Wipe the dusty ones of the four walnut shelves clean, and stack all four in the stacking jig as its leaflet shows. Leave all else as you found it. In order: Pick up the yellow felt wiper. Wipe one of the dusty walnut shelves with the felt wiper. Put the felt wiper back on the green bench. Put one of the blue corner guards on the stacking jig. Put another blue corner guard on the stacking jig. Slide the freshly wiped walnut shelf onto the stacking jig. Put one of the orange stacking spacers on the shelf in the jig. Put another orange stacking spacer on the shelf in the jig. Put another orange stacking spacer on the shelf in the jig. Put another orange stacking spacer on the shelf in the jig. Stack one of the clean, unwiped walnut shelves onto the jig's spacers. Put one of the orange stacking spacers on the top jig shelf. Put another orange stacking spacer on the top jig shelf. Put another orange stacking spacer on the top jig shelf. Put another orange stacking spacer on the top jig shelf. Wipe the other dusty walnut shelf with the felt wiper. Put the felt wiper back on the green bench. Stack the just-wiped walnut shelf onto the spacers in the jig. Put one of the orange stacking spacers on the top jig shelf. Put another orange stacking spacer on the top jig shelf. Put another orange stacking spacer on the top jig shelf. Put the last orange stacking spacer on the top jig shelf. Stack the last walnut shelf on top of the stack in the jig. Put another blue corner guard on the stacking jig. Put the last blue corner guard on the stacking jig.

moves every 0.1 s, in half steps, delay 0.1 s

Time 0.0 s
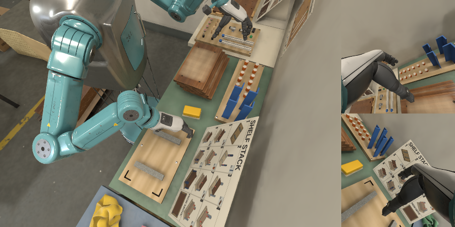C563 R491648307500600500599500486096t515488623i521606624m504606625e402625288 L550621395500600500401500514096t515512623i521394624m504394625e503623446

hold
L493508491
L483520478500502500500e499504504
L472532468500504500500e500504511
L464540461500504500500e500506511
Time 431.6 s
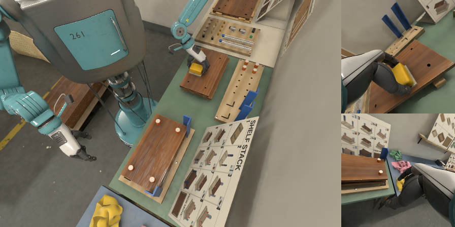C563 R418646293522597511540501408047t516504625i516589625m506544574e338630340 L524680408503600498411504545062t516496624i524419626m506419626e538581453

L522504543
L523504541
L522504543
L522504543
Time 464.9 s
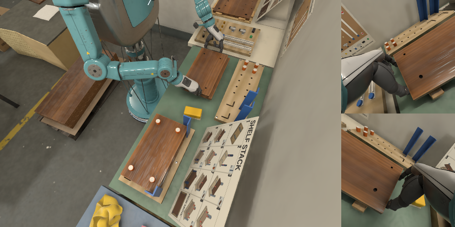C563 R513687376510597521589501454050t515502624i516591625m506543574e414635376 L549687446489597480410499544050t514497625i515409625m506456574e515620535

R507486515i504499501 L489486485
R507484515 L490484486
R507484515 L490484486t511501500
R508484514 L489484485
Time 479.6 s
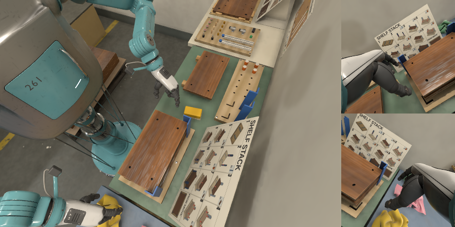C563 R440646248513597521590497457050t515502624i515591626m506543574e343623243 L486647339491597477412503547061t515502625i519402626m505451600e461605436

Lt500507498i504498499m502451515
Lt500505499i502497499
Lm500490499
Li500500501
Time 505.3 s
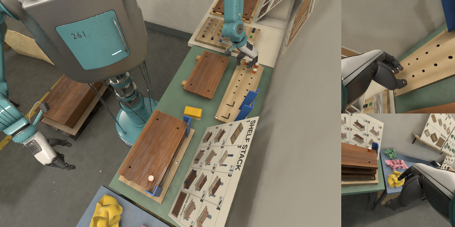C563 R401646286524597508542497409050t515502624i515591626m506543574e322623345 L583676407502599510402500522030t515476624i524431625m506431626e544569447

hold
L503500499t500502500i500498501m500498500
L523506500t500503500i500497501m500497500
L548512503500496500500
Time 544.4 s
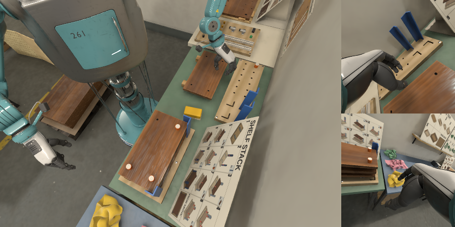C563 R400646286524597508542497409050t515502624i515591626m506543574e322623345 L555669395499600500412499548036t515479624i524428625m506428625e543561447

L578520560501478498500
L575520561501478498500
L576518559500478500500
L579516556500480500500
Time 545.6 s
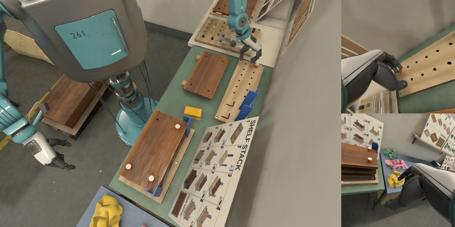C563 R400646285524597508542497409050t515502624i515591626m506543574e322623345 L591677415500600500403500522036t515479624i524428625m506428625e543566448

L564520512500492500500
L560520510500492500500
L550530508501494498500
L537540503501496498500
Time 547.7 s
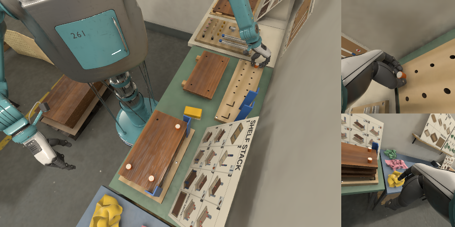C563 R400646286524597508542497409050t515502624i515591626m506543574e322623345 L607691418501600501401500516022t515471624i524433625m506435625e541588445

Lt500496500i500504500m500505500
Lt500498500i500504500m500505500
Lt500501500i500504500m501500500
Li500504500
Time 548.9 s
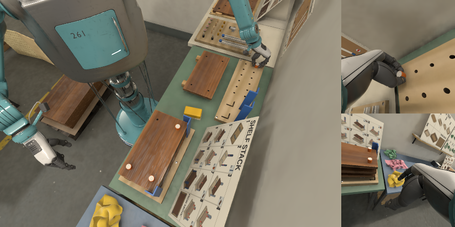C563 R400646286524597508542497409050t515502624i515591626m506543574e322623345 L607690418501600501401500516013t515467624i524439625m506440625e541588445

L501478498
L503472499
L501470498t500492498
L483470494m500505498
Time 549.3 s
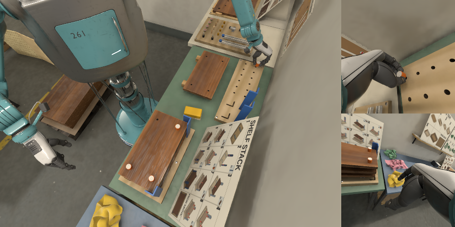C563 R400646286524597508542497409050t515502624i515591626m506543574e322623345 L607685417501600501401501516013t515468624i524439625m506440625e542582446

L464470488499504502500t500491498
L441466480499508502500
L423462471499510502500
L415466465499514502500t500490497i499504499
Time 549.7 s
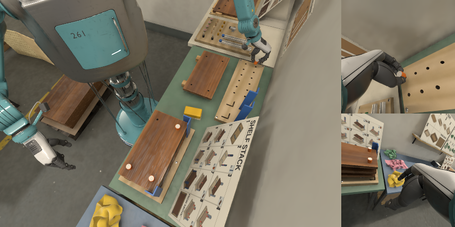C563 R400646286524597508542497409050t515502624i515591626m506543574e322623345 L598678414500600500402500520013t515467625i524439625m506440625e544569448

L411474464499518502500i499505499m500506498
L407482464500520500500
L405482464500522500500
L408480461499522502500
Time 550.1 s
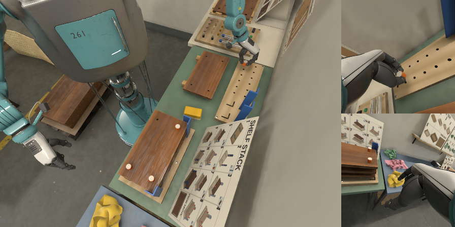C563 R400646286524597508542497409050t515502624i515591626m506543574e322623345 L578673406501600500405501533012t515467624i523440625m506441625e543561448

L413478458499522502500
L415482453499522502500
L417484447500520500500
L421484444500520500500
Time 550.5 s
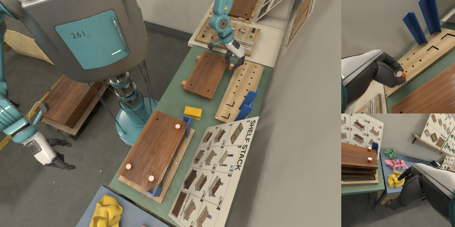C563 R400646286524597508542497409050t515502624i515591626m506543574e322623345 L562669398500600500411500546012t515467624i523440625m506441625e543559448

L423484445501520503500
L421484442501520503500
L422482440500520500500
L420482440500520500500
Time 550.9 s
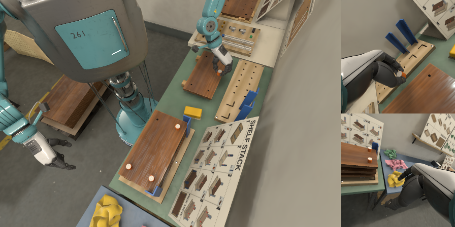C563 R400646286524597508542497409050t515502624i515591626m506543574e322623345 L543665385500600500420500560012t515467624i523440625m506441625e544567447

L419484442499520502500
L419482442499520502500
L422482440498520499500
L422484440500520500500e492578471
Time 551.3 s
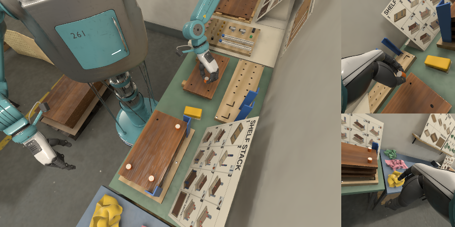C563 R400646286524597508542497409050t515502624i515591626m506543574e322623345 L526661372500600500429500571012t515467624i523440625m506441625e543581445

L421486442500520500500
L421484444500520500500
L421484444499520502500
L421484442499520502500
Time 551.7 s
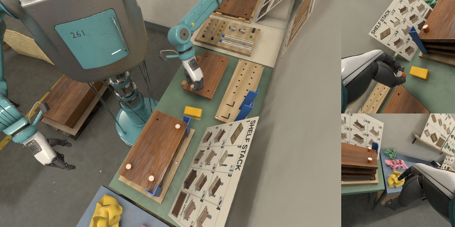C563 R400647286524597508542497409050t515502624i515591626m506543574e322623345 L509657360500600500441500580012t515467624i523440625m506441625e539599435

L419486442500520500500
L425492439500516500500
L429496433498512499500t499490497e459558416
L431496429498510499500
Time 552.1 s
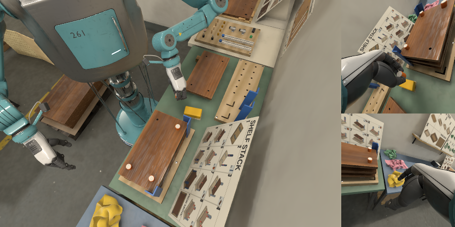C563 R400646286524597508542497409050t515502624i515591626m506543574e322623345 L494655349500600500451499587012t515467624i523440625m506441625e533611424

L433498428500510500500
L438498433500510500500
L445500441499508502500
L462506458499506502500
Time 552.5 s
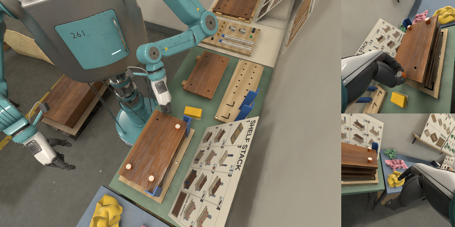C563 R400646285524597508542497409050t515502624i515591626m506543574e322623345 L479655332500600500458500591012t515467624i523440625m506441626e520621402

L478512474
L490508488
hold
hold
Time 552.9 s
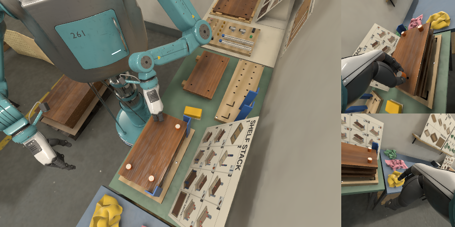C563 R400646285524597508542497409050t515502624i515591626m506543574e322623345 L474656327500600500460500591012t514467624i523440625m506441626e518622399

hold
L499506502
L499512502
L498512499
L499508497
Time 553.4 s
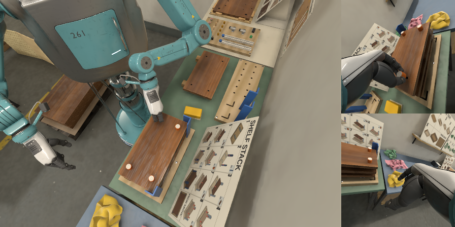C563 R400646286524597508542497409050t515502624i515591626m506543574e322623345 L474658327499600500459500591012t514467624i523440625m506441626e517623400

hold
hold
hold
L499502502
hold
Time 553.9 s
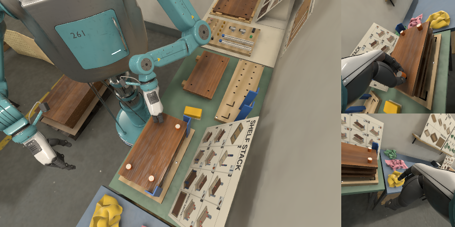C563 R400646286524597508542497409050t515502624i515591626m506543574e322623345 L474659327499600500459500591012t514467624i523440625m506441626e517623400

L499504502
L500506500
hold
L500504500
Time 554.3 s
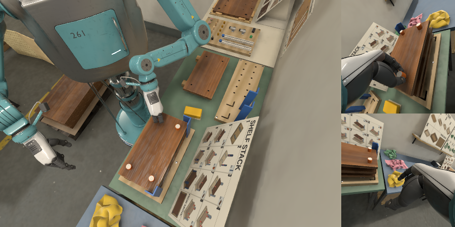C563 R400646286524597508542497409050t515502624i515591626m506543574e322623345 L474660327499600500459500591012t514467624i523440625m506441626e517623400

L500504500
L501506498
L501508498e503498497
L500506500
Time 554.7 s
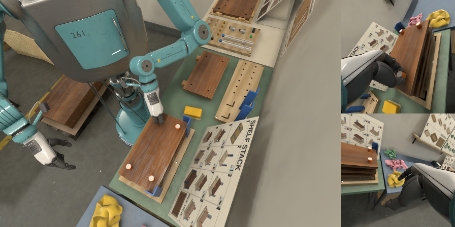C563 R400647286524597508542497409050t515502624i515591626m506543574e322623345 L474661327499600500460500591012t514467624i523440625m506441626e517623400

L500504500
L500506500
L502508501
L501506498
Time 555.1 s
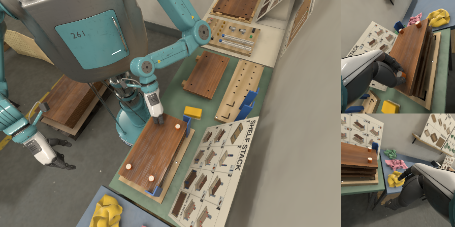C563 R400646286524597508542497409050t515502624i515591626m506543574e322623345 L474662327499600500460500591012t514467624i523440625m506441625e517623401

L500506500
L500508500
L500500500
hold
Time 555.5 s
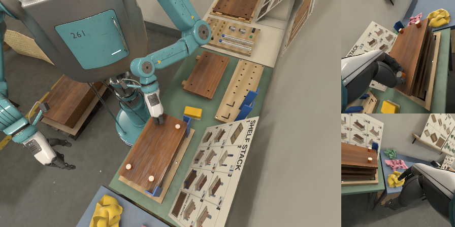C563 R400646286524597507542497409050t515502624i515591626m506543574e322623345 L474662327499600500459500591012t514468624i523441625m506441625e517623401

hold
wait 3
L499500502t501494499i500502499m500503499
Lt500499500i500501500m500501500
Lt500501500i500499500m500499500
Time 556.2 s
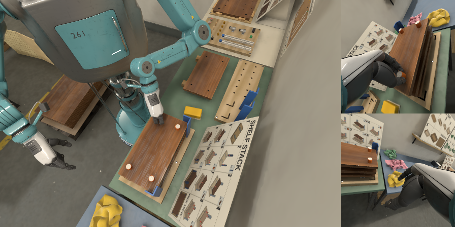C563 R400646285524597508542497409050t515502624i515591626m506543574e322623345 L474662327499600500460500591013t514468625i523440625m506441625e517623401

Lt500501500i500498500m500498500
Lt500502500i500498500m500498500
Lt500503500i500497500m500497500
Lt500507500i500492500m500491500
Lt501508500i500490500m500489500
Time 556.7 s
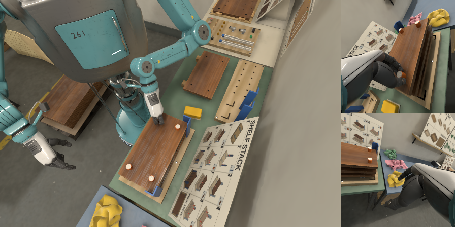C563 R400646286524597508542497409050t515502624i515591626m506543574e322623345 L474662327499600500460500591020t514472625i524437625m506437626e517623401

Lm500492500
hold
hold
hold
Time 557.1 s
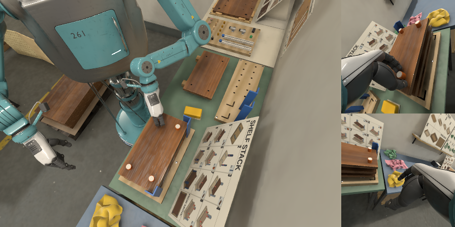C563 R400646286524597508542497409050t515502624i515591626m506543574e322623345 L474662327499600500460500591036t515479625i524428625m506428626e517623401

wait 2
L501498498
L501492498
L500486500
L500482500
L500480500
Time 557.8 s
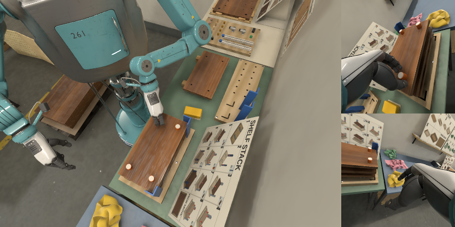C563 R400646286524597508542497409050t515502624i515591626m506543574e322623345 L474660327499600500460500591036t515479625i524428625m506428626e518623400

L500474500
L510470497499502504500
L530468494494502517500
L548468492489504528500
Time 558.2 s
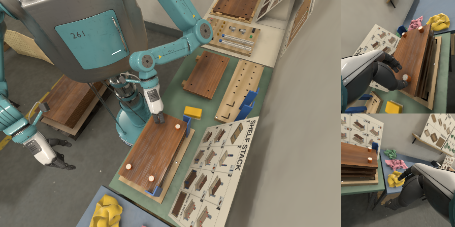C563 R400647285524597508542497409050t515502624i515591626m506543574e322623345 L476654327494600498460500592036t515479625i524428625m506428626e521620402

L556468493486504531500
L544474496488502525500
L522486498
hold
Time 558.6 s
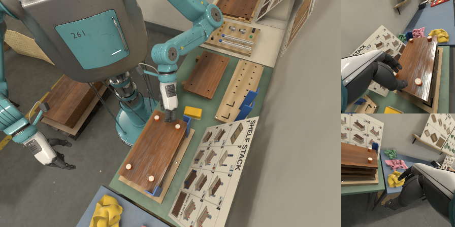C563 R400646286524597508542497409050t515502624i515591626m506543574e322623345 L484648325477597491462500593036t515479625i524428625m506428626e529615411

hold
hold
Li500499501
Lt500507501i499491502m499507497
Lt500518501i496480501m499522480
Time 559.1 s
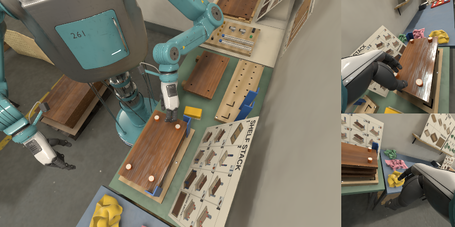C563 R400646286524597508542497409050t515502624i515591626m506543574e322623345 L485648325478597491462500593039t515480625i523425627m506429625e529615411

Lt500527499i495476499m499528460
Lt500526497i494480497m500519459
Li495487497m500504475
Li497493498m501500488
